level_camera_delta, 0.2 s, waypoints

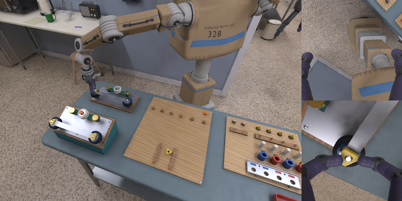R -357 700 772, 0 100 0, 16 0 -99, 21, tips 0 -21 131, 0 17 131. L 647 312 765, 0 100 0, -93 0 -37, 126, tips 0 75 146, 0 -74 147. Base. Camera 1653, 0 71 70, 100 0 0

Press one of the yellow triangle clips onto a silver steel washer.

R500503500500500500485t500504498i500494498 L500500500 B500500500
